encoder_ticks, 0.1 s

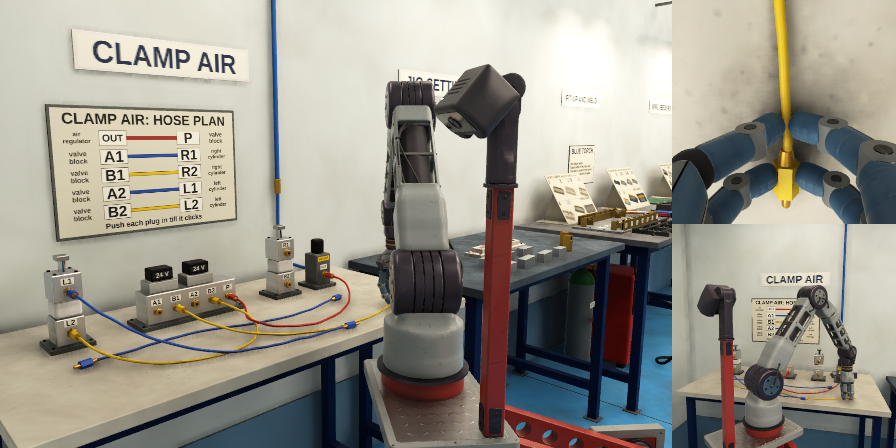R joints 94 31 112 -3 35 -51, 248 -517 21, -3 -4 -100, 75 -66 0, 1, tips 18 -6 148, 18 11 147, -18 14 145, -18 -12 145. Torso joints 386. Base. Camera 524 998 474, -7 -99 -15, -100 7 -1
3118,2400,3325,2018,2443,1470,1,18,-6,148,18,11,147,-18,14,145,-18,-12,145,386,0,0,2048

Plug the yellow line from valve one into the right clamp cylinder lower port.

3115,2366,3318,2021,2479,1464,0,19,30,121,18,-37,109,-18,-30,114,-18,31,113,386,0,0,2048
